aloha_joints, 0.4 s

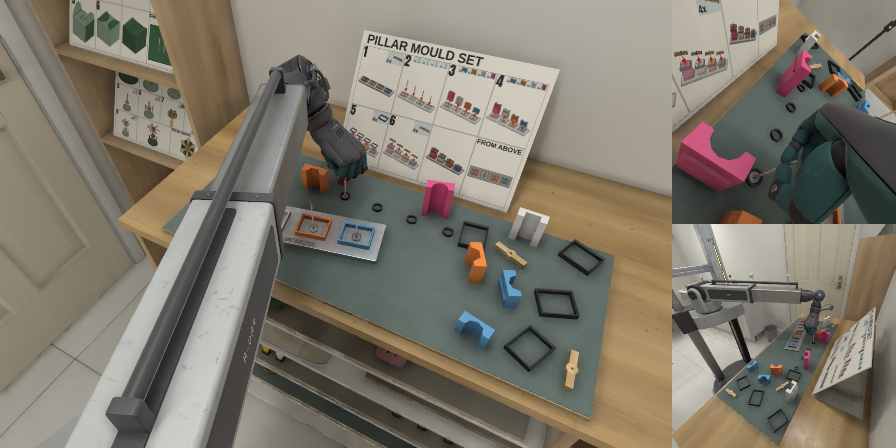R joints -40 85 274 -29 -98 113, 668 396 80, -2 8 -100, 28 -96 -8, 0, tips 18 39 103, 20 52 102, 7 34 82, -8 30 73, -17 31 65. Torso joints 708. Base. Camera 158 -107 710, 46 49 -74, 70 -71 -3
[-0.693, 1.479, 0.274, -0.514, -1.704, 1.968, 0.00, 0.018, 0.039, 0.103, 0.020, 0.052, 0.102, 0.007, 0.034, 0.082, -0.008, 0.030, 0.073, -0.017, 0.031, 0.065, 0.708, 0.000, 0.000, 0.000]

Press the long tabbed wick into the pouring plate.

[-0.693, 1.500, 0.273, -0.516, -1.721, 1.958, 0.00, 0.018, 0.041, 0.102, 0.021, 0.050, 0.100, 0.007, 0.033, 0.079, -0.008, 0.029, 0.069, -0.017, 0.031, 0.063, 0.708, 0.000, 0.000, 0.000]
